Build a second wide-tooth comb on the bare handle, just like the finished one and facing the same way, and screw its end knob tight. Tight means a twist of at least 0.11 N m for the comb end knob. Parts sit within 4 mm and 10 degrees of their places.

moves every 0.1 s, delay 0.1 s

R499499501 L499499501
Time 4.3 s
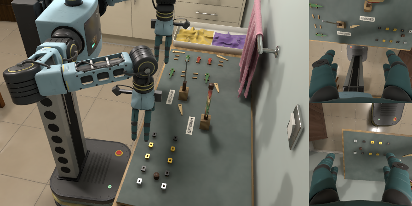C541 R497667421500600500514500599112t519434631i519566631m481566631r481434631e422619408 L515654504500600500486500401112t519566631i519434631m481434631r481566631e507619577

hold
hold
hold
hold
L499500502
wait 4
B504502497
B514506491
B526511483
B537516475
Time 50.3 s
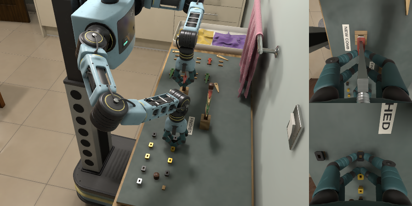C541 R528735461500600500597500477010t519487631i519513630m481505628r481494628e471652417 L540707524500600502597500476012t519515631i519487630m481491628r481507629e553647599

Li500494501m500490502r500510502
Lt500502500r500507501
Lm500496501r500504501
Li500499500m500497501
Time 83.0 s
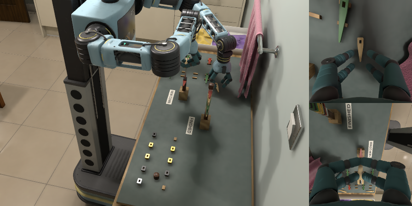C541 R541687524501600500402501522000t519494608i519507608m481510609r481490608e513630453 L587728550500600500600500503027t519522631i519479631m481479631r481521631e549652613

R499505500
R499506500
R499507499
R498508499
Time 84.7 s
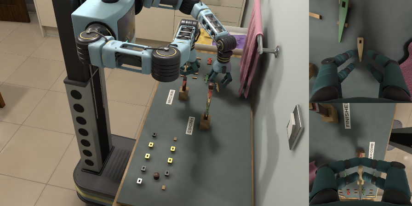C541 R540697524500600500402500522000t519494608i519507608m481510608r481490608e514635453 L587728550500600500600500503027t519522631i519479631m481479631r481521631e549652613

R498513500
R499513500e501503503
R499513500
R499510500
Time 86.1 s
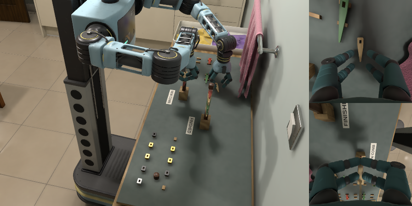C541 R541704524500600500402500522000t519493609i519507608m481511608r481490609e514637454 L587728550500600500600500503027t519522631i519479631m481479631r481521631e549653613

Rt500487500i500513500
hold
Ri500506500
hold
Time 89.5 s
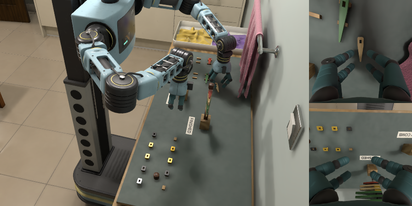C541 R529701477501600500525499597042t519471613i519529613m481529613r481471613e480636419 L587728549500600500600500503027t519522631i519479631m481479631r481521631e549653613

R497508483500524500500t500498502i500502502m500502502r500498502
R497509483500523500500t500499501
R497509483500524500500t500498501i500502501m500502501r500498501
R497509483500523500500e489501495
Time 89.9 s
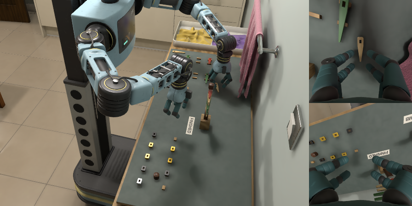C541 R529704471501600500551500586046t519469615i519531615m481531615r481469615e475638416 L587728549500600500600500503027t519522631i519479631m481479631r481521631e549653613

R497508483500523500500t500498501i500502501m500502501r500498501
R497508483500523500500
R496507483499524500500t500498502i500502502m500502502r500498502
R496508483499524500500t500499501
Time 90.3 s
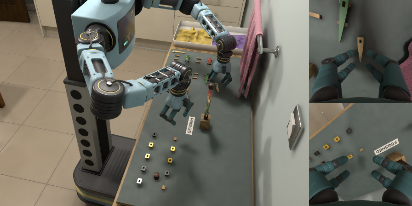C541 R528707465500600500572499569049t519467616i519532616m481532616r481467616e471638415 L587728549500600500600500503027t519522631i519479631m481479631r481521631e549653613

R496508483500524500500t500498501i500502501m500502501r500498501
R497509482500523500500i500502501m500502501
R497510481500523500500t500498501i500502501m500502501r500498501
R497512481500523500500
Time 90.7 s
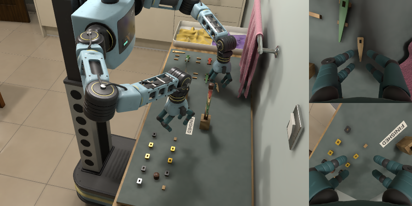C541 R527710459500600500589500546053t519465618i519535617m481534617r481466617e466640414 L587728549500600500600500503027t519522631i519479631m481479631r481521631e549653613

R497512483500524499500t500499501i500502501m500502501r500498501
R497513484499524499500i500501501m500501501r500499501
R498513486499524500500
R498514487500523500500
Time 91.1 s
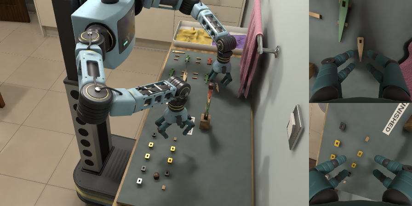C541 R526715452501600500598499519056t519464619i519536619m481536619r481464618e462641413 L587728549500600500600500503027t519522631i519479631m481479631r481521631e549653613

R498515490500523500500e499501500
R498515491500521500500
R497514492500518500500
R498512493500514499500
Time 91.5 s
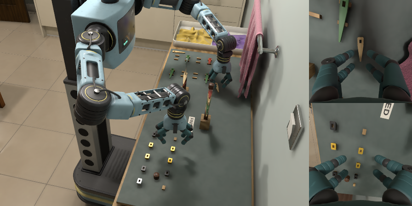C541 R525720448500600500600500492057t519464619i519537619m481537619r481463619e461642413 L587728549500600500600500503027t519522631i519479631m481479631r481521631e549653613

R498509495500510499500
hold
hold
R499500500
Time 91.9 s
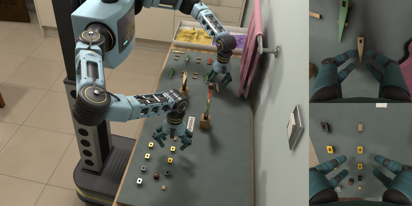C541 R525724446501600500598499478057t519464619i519537619m481537619r481463619e460643413 L587728549500600500600500503027t519522631i519479631m481479631r481521631e549652613

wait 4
R500499501
hold
hold
R499499501t500498502i500501502m500501502r500499502
Rt500491507i500508507m500508507r500492507
Rt500481511i500519511m500519511r500481511
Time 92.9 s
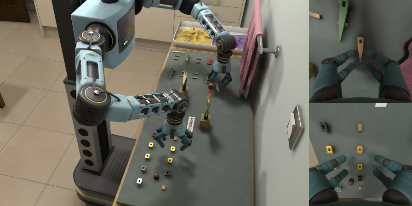C541 R525724446501600500597499478059t519462620i519537620m481537620r481463620e460643413 L587728549500600500600500503027t519522631i519479631m481479631r481521631e549652613

Rt500478510i500524510m500524510r500476510
Rt500483506i500521506m500521506r500479506
Rt500490502i500513502m500513502r500487502
Rt500494500
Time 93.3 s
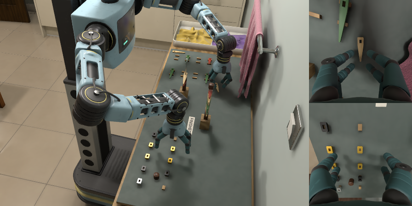C541 R525724446501600500597499478108t519438631i519562631m481562631r481438631e460643413 L587728549500600500600500503027t519522631i519479631m481479631r481521631e549652613

hold
hold
Lt500502501i500498501m500498501r500503501
Lt500513503i500487503m500487503r500513503
Lt500528503i500471503m500471503r500529503
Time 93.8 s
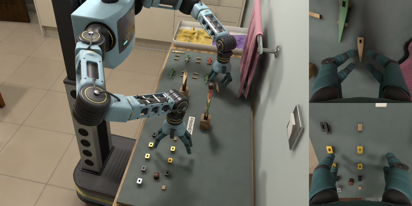C541 R525724446501600500597499478112t519434631i519566631m481566631r481434631e460643413 L587728549500600500600500503029t519523631i519478631m481478632r481522631e549652613

Lt500537500i500461500m500462500r500538500
Lt500530497i500466497m500466497r500534497
Lt500519496m500479496
Lt500508498
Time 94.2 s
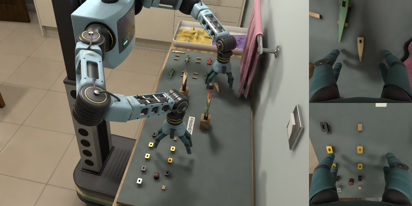C541 R525724446501600500597499478112t519434631i519566631m481566631r481434631e460643413 L587728549500600500600500503105t519561632i519440633m481440633r481560633e549652613

hold
hold
R499502501t500512500i500488500m500488500r500512500 L499503500t500488500i500512500m500512500r500488500
R499506501499501500500 L500507500
R499509501t500511500i500489500m500489500r500511500 L500510500500499500500t500489500i500511500m500511500r500489500
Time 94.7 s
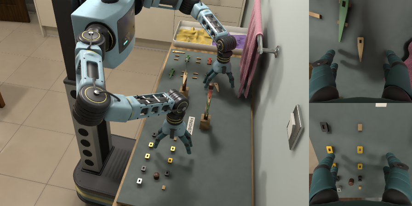C541 R525724446501600500597499478111t519436632i519564631m481564631r481436631e460643413 L587728549500600500600500503111t519563631i519436631m481437631r481564631e549653613

R499511501t500510499i500490499m500490499r500511499 L500511500t500489499i500510499m500510499r500490499
R499512501t500511500i500489500m500489500r500511500 L499512500t500488497i500511499m500511498r500489499
R499512501t500511500i500489500m500489500r500511500 L499512500t500488493i500511495m500511494r500489495
R499512501t500512500i500488500m500488500r500512500 L499512500t500483484i500513488m500513487r500487488
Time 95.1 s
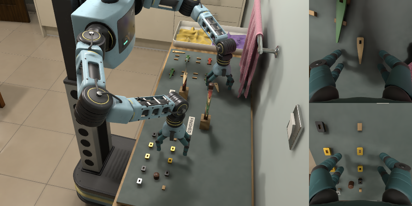C541 R525728446500600499597499477081t519452631i519549631m481549631r481451631e461644413 L587732549500600500600500504080t519547630i519451631m481452631r481549631e549654611

R500511501500501500500t500512500i500489500m500489500r500512500 L499512500t500485484i500517483m500516483r500483483
R500511501t500512500i500489500m500489500r500512500 L499512500t500489487i500514485m500514485r500486485
R499511501t500512500i500488500m500488500r500512500 L499512500t500492492i500510488m500510489r500490488
R499509501t500512500i500488500m500488500r500512500 L499510500499500500500t500493496i500508493m500509494r500492493
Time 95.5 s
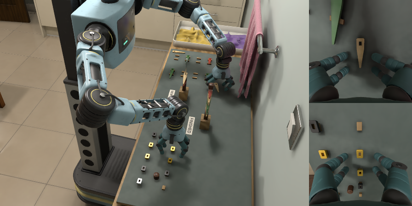C541 R525732446500600499597500476054t519466631i519536631m481536631r481464631e463645414 L587736549500600500600500504043t519528613i519469617m481469616r481531617e549656610

R499506501500500500500t500505500i500488500m500488500r500511500 L499508500t500498498i500507496r500493496
R499503501t500505500i500494500m500494500r500505500 L499506500t500497499i500502498m500502498r500498498
Ri500498499m500498499 L499504500i500502499m500503499r500498499
Rt500507498i500493498m500494498r500507498 Lt500498499i500503498m500503498r500497498
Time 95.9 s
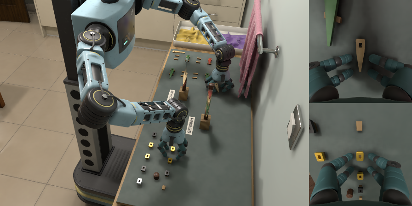C541 R525735446500600499597500476031t519476631i519524631m481524631r481477631e464646414 L587740549500600500600500504030t519523609i519477610m481477610r481523610e548658609

Rt500501500i500498500m500498500r500502500 L499501501t500497498i500506497m500507497r500494497
Rt500499500 Lt500499500i500501500m500501500r500498500
Rt500503501i500491501m500491501r500509501 Lt500500501i500500501r500500501
Rm500490500
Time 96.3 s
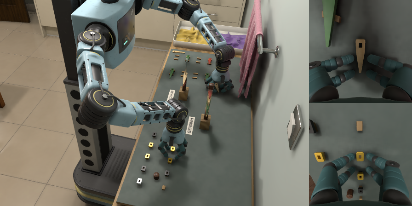C541 R525735446500600499597500476025t519480631i519521631m481521631r481479631e464646414 L587740549500600500600500504023t519520608i519480608m481481608r481519608e548658609

Rt500505500i500495500m500495500r500506500
Rt500506500i500496500m500495500r500504500
Rt500502499i500497499m500498499r500503499 Lt500501500
Rt500505498i500489496m500491497r500510496
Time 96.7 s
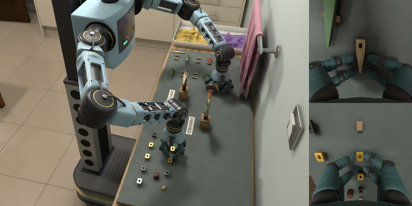C541 R525735446500600499597500476014t519484631i519514632m481514631r481487631e464646414 L587740549500600500600500504025t519520609i519479609m481480609r481520609e548658609

Rt500509496i500482492m500485493r500516493
Rt500512495i500479490m500483492r500517491 Li500499500
Rr500513493 Lr500501500
Rt500513495
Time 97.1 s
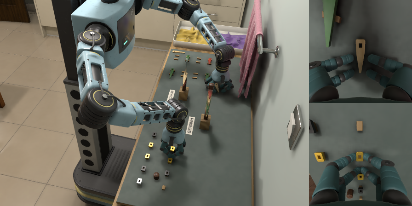C541 R525735446500600499597500476010t519485631i519512631m481506629r481495629e464646414 L587740549500600500600500504026t519521609i519479609m481480609r481520609e548658609

hold
Lm500499500
hold
hold
Lt500500501
hold
L499500501
hold
L499501502
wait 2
Lt500495500i500505500m500505500r500495500
hold
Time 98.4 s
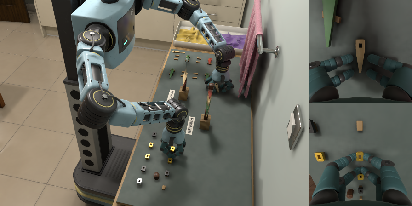C541 R525735446500600499597500476010t519486631i519512631m481506629r481495628e464646414 L587740549500600500600500503026t519521609i519479609m481479609r481521609e548658609

Lt500495500m500505500r500495500
Lt500495500i500505500m500505500r500495500
Lt500495500i500505500m500505500r500495500
Lt500495500i500505500m500505500r500495500
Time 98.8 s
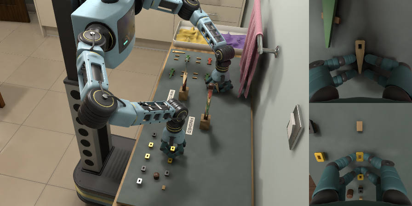C541 R525735446500600499597500476010t519486631i519512631m481506629r481495628e464646414 L587740549500600500600500503014t519514609i519485609m481485609r481515609e548658609

Lt500495500i500505500m500505500r500495500
Lt500501500i500499500m500505500r500495500
Lm500505500r500495500
Lm500505500r500495500
